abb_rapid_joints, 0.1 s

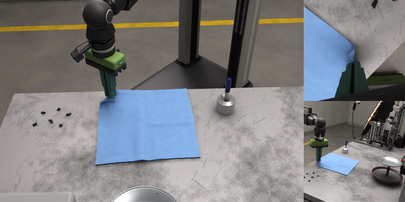R joints -23 217 1 -90 14, 728 292 37, 0 2 -100, 16 -99 -2, 4. Torso joints 643. Camera 1201 975 756, -50 -54 -68, -71 71 -4
MoveAbsJ [-22.9,216.8,1.2,-89.6,13.9], vmax, fine, tool0;
g_MoveTo 3.7;
Set_torso [643.0];

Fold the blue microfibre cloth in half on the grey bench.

g_MoveTo 43.7;
